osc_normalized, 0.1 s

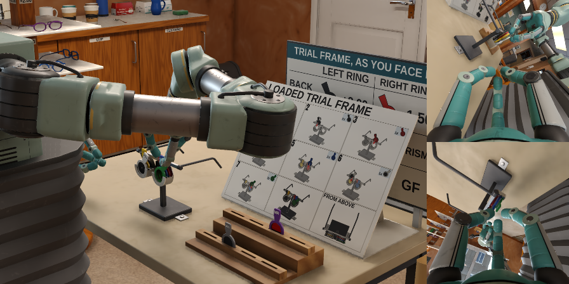R 413 -78 159, 8 49 -87, -100 4 -6, 14, tips 0 -15 146, 13 8 147, -13 8 147. L 372 123 104, 15 -98 -11, 3 -10 99, 11, tips 0 14 147, 12 -7 146, -12 -7 146. Base. Camera -440 -1166 633, 64 70 -31, 74 -68 0

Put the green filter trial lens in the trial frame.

[-0.005, -0.014, 0.043, -0.032, 0.000, 0.000, 0.42, 0.000, -0.016, 0.000, 0.021, 0.007, 0.000, -0.016, 0.008, 0.000, 0.000, 0.000, 0.000, 0.000, 0.000, 0.000, 0.84, 0.000, 0.000, 0.000, 0.000, 0.000, 0.000, 0.000, 0.000, 0.000, 0.000, 0.000, 0.000]
